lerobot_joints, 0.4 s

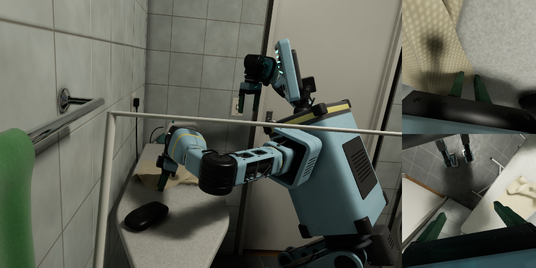R joints 157 2 -76 84 -55 106 -89, 361 56 1171, 0 0 -100, 0 100 0, 110. L joints 132 89 -98 119 77 -87 83, 430 495 894, 20 17 -96, -79 61 -5, 24. Torso joints 347. Camera -317 1166 1374, 63 -74 -25, -74 -66 9
{"right_j1.pos": 156.5, "right_j2.pos": 2.0, "right_j3.pos": -76.1, "right_j4.pos": 83.7, "right_j5.pos": -55.1, "right_j6.pos": 106.1, "right_j7.pos": -88.7, "right_grip.pos": 100, "left_j1.pos": 131.6, "left_j2.pos": 89.4, "left_j3.pos": -97.5, "left_j4.pos": 119.1, "left_j5.pos": 77.1, "left_j6.pos": -87.4, "left_j7.pos": 82.7, "left_grip.pos": 22, "t1.pos": 347.3}

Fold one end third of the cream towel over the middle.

{"right_j1.pos": 156.5, "right_j2.pos": 2.0, "right_j3.pos": -76.1, "right_j4.pos": 83.6, "right_j5.pos": -55.1, "right_j6.pos": 106.1, "right_j7.pos": -88.8, "right_grip.pos": 100, "left_j1.pos": 131.3, "left_j2.pos": 88.6, "left_j3.pos": -97.5, "left_j4.pos": 118.6, "left_j5.pos": 77.1, "left_j6.pos": -86.8, "left_j7.pos": 83.2, "left_grip.pos": 10, "t1.pos": 347.3}
